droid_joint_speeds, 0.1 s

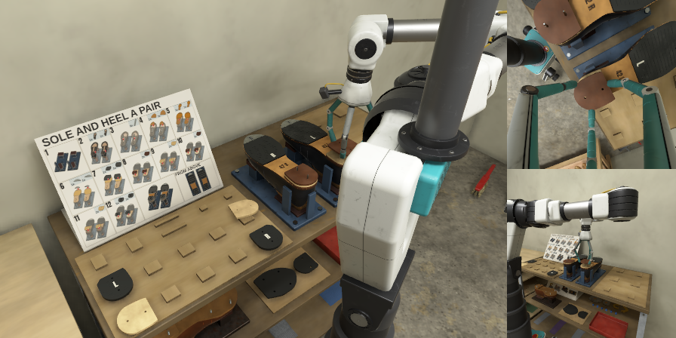R joints 79 114 -79 137 -88 85 -78, 222 -401 165, 2 -1 -100, 20 -98 1, 69, tips 0 -39 199, 36 21 199, -36 22 199. Torso joints 364. Base. Camera -67 510 823, 42 -66 -62, -84 -54 0

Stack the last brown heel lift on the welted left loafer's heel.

[0.00, 0.01, 0.00, 0.00, 0.00, 0.00, -0.01, 0.69, 0.000, 0.000, 0.000, 0.000, 0.000, 0.000, 0.000, 0.000, 0.000, 0.000, 0.000, 0.000, 0.00]
